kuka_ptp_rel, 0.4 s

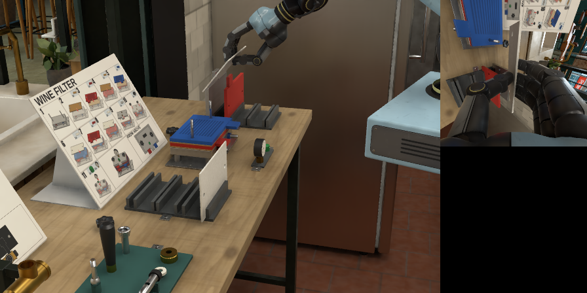R joints -13 40 -49 122 111 58 -131, 739 -179 251, 71 22 -67, 64 21 74, 0, tips 0 -11 175, 30 10 177, 0 10 177, -30 9 178. Torso joints 629. Camera -209 1205 684, 54 -74 -39, -81 -58 -2

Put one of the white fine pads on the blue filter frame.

PTP_REL {A1 3.44, A2 6.62, A3 8.89, A4 7.91, A5 22.09, A6 19.43, A7 -18.90}
GRIP(0.5)
